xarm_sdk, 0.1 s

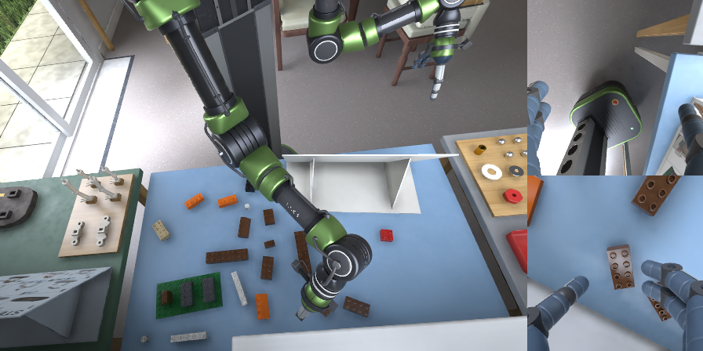R 594 -276 78, 0 0 -100, -10 99 0, 53, tips 0 -36 146, 12 34 147, -12 35 146. L 328 441 177, 0 0 -100, 82 -58 0, 126, tips 0 75 145, 12 -74 147, -12 -74 147. Base. Camera 634 -374 863, -46 24 -86, 60 79 -10
right.set_servo_cartesian([594.0, -275.6, 77.6, -179.8, 0.3, -174.1])
right.set_gripper_position(358)
right.move_thumb(0.0, -35.7, 145.6)
right.move_index(11.5, 34.5, 146.8)
right.move_middle(-11.5, 34.6, 146.4)
left.set_servo_cartesian([327.6, 441.1, 176.7, 180.0, 0.1, 54.8])
left.set_gripper_position(850)
left.move_thumb(0.0, 75.2, 145.4)
left.move_index(11.5, -74.1, 146.5)
left.move_middle(-11.5, -74.1, 146.5)
base.move(0.0, 0.0, 0.0)

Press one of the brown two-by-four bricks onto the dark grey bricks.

right.set_servo_cartesian([606.9, -267.8, 52.7, -180.2, 0.0, -170.0])
right.set_gripper_position(359)
right.move_thumb(0.0, -35.8, 145.5)
right.move_index(11.5, 34.0, 146.5)
right.move_middle(-11.5, 34.5, 146.4)
left.set_servo_cartesian([327.6, 440.8, 176.9, 179.9, 0.1, 54.8])
